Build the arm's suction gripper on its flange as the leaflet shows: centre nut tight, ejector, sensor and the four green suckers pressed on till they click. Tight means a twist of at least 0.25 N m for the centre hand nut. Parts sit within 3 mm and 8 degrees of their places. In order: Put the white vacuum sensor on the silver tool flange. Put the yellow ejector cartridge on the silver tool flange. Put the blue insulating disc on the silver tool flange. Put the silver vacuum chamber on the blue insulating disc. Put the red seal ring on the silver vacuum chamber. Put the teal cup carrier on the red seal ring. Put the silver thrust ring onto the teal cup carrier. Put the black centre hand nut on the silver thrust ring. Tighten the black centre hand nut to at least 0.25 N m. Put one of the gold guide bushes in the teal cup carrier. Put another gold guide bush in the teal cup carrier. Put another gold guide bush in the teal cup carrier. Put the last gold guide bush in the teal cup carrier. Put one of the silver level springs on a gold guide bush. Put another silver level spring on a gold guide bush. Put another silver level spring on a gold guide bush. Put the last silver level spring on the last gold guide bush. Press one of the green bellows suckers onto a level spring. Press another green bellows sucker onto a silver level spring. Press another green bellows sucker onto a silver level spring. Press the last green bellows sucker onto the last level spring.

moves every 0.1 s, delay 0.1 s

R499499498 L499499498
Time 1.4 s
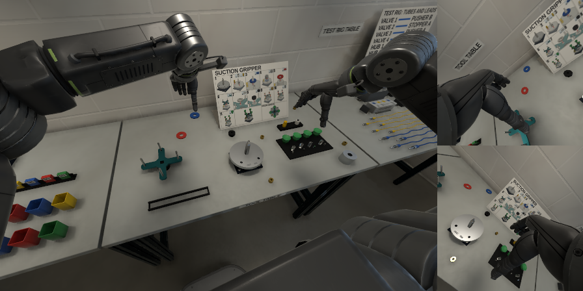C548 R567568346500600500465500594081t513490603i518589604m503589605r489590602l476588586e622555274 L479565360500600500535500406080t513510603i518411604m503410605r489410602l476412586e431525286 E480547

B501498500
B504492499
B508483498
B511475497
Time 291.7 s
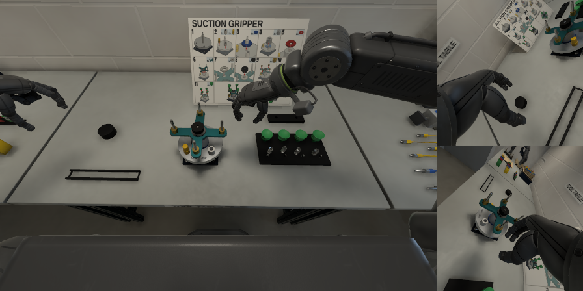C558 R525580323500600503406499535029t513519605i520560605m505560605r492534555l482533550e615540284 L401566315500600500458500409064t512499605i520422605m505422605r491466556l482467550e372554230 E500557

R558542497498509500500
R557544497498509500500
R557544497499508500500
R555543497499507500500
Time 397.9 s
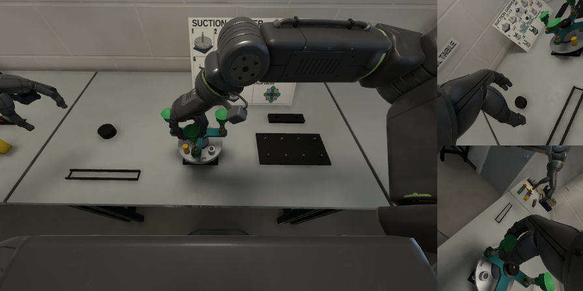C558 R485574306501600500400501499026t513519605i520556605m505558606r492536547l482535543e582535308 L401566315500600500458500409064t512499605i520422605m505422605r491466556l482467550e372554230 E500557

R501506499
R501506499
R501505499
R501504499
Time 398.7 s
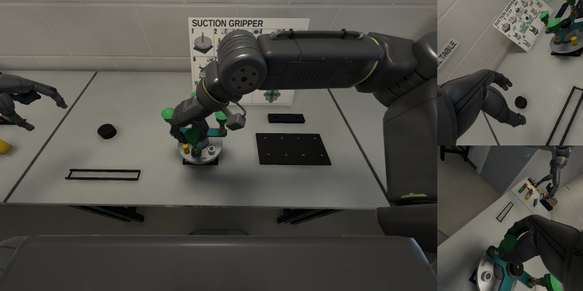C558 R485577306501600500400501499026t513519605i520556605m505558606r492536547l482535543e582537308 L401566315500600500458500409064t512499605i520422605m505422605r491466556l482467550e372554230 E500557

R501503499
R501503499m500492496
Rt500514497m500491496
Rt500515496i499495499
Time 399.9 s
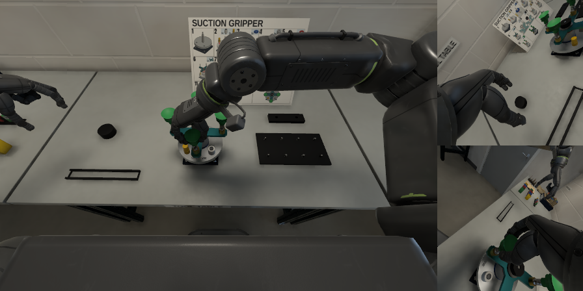C558 R485577306501600500400501499025t513519605i520556605m505558605r492536547l482535543e582536308 L401566315500600500458500409064t512499605i520422605m505422605r491466556l482467550e372554230 E500557

hold
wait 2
R501499499
hold
hold
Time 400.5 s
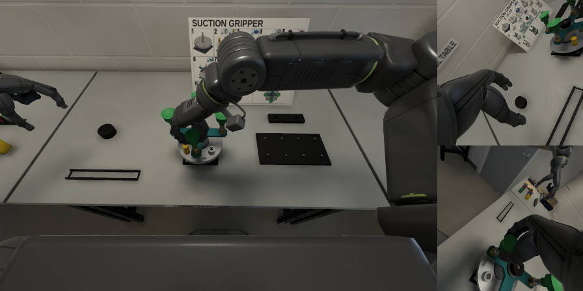C558 R485577306501600500400501499027t513518605i520556606m505558606r492536547l482535543e582536308 L401566315500600500458500409064t512499605i520422605m505422605r491466556l482467550e372554230 E500557

hold
R501499499
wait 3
Rt500515497
Rt500507499i500497500m500495499
Rt500499500i500501500m500500501
Rm500501500
Rt500499500i500502500m500502500
Rt500498500i500502500m500502499
Rt500497500i500504500m500503500
Rt500492500i500510500m500508500r500499501l500500502
R501500499i500511500m500509500r500498505l500498504
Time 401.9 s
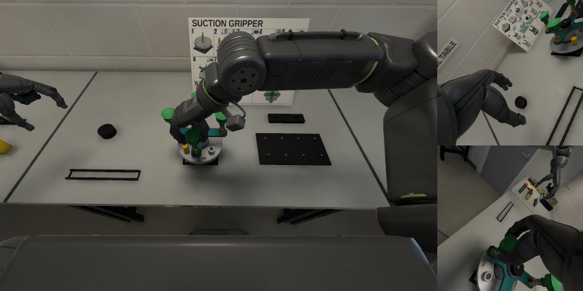C558 R485577306501600500400501499036t513514605i520561605m505563605r492536547l482535543e582536308 L401566315500600500458500409064t512499605i520422605m505422605r491466556l482467550e372554230 E500557

Rr500499504l501497504
Rr500499506l501498504
Rt499500500l500500502
Rr500499504l500500502
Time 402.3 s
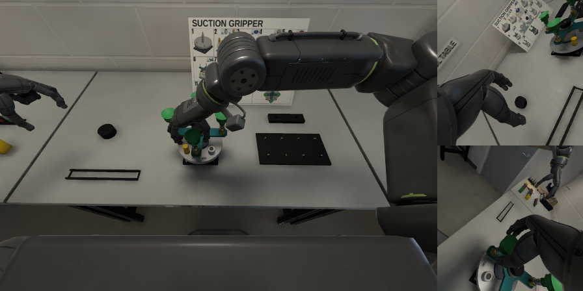C558 R485577306501600500400501499048t513509605i520569605m505570605r492534553l482533548e582536308 L401566315500600500458500409064t512499605i520422605m505422605r491466556l482467550e372554230 E500557

R501492499
R502480499
R511471500500503500500l500500501
R527468500500507500500
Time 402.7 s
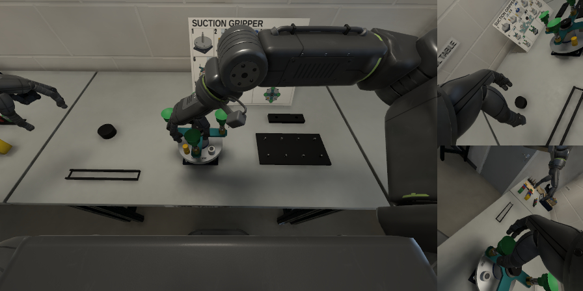C558 R486573306501600500400501500048t512509605i520570605m505570605r492534555l482533549e583534308 L401566315500600500458500409064t512499605i520422605m505422605r491466556l482467550e372554230 E500557

R545473501500512500500
R558483502500515500500e553495468
R566492503500517500500e559501460
R569497503500519500500e560505453
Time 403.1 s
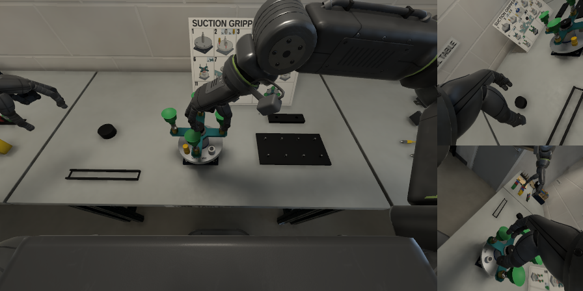C558 R501566308500600500401500515048t512509605i520570605m505570605r492534555l482533550e598532299 L401566315500600500458500409064t512499605i520422605m505422605r491466556l482467550e372554230 E500557

R570499503500519500500e557510448
R571499503500520499500e553510443
R572499504499521499500
R572499506499522499500
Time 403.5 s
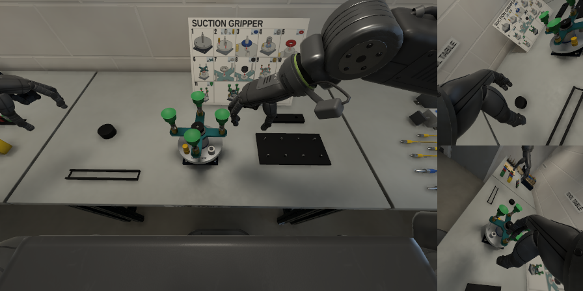C558 R524566309500600500407500536048t512509605i520570605m505570605r492534555l482533550e616535281 L401566315500600500458500409064t512499605i520422605m505422605r491466556l482467550e372554230 E500557

R572500506499522499500
R572500505500522499500
R571500503500522499500
R571500500500522499500
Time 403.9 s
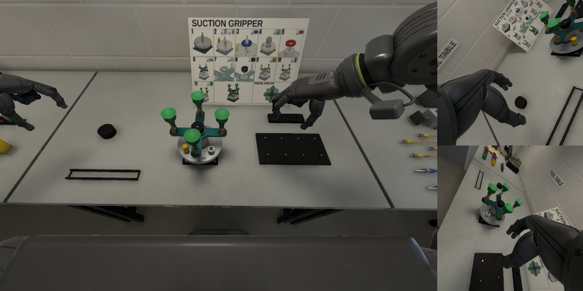C558 R546566312500600500418500558048t512509605i520570605m505570605r492534555l482533550e627541260 L401566315500600500458500409064t512499605i520422605m505422605r491466556l482467550e372554230 E500557

R570500500500521499500
R571500501500521499500
R571500502500521499500
R571500503500520499500
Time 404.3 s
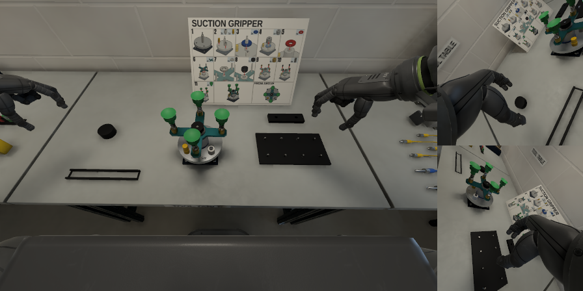C558 R569566313500600500434500575048t512509605i520570605m505570605r492534555l482533550e630545242 L401566315500600500458500409064t512499605i520422605m505422605r491466556l482467550e372554230 E500557

R571499503500519499500e501510463
R570499503500518499500e498509468
R563500502500516500500e497507476
R553500502500513500500e497506482
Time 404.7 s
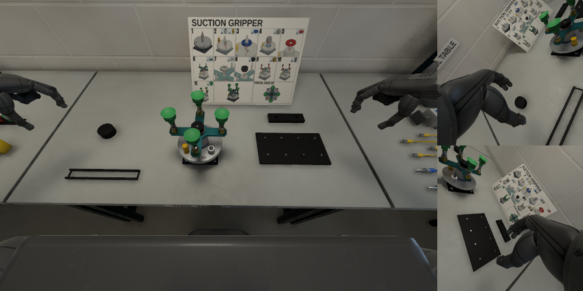C558 R591565314500600500450500587048t512509605i520570605m505570605r492534555l482533550e630548231 L401565315500600500458500409064t512499605i520422605m505422605r491466556l482467550e372554231 E500557

R538500501500509499500
hold
hold
hold
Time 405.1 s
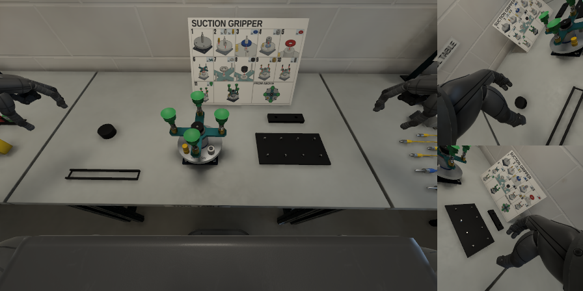C558 R600565315500600500457500590048t512509605i520570605m505570605r492534555l482533550e630549228 L401566315500600500458500409064t512499605i520422605m505422605r491466556l482467550e372554230 E500557

hold
hold
hold
hold
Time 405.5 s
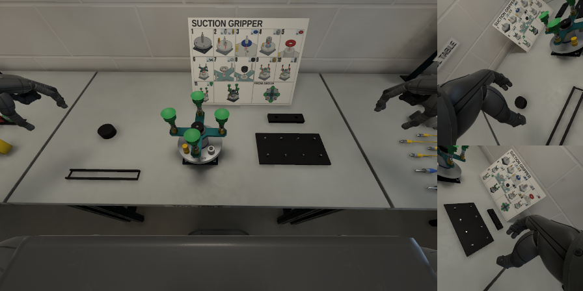C558 R600565315500600500457500590048t512509605i520570605m505570605r492534555l482533550e630549228 L401566315500600500458500409064t512499605i520422605m505422605r491466556l482467550e372554230 E500557

hold
hold
hold
hold
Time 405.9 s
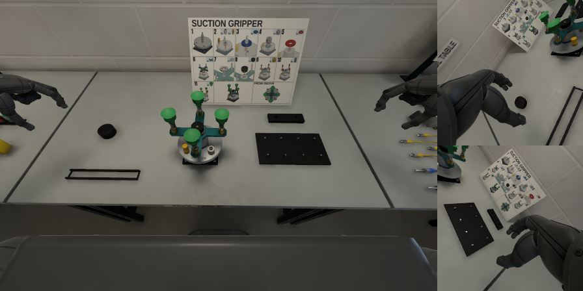C558 R600565315500600500457500590048t512509605i520570605m505570605r492534555l482533550e630549228 L401566315500600500458500409064t512499605i520422605m505422605r491466556l482467550e372554230 E500557

done
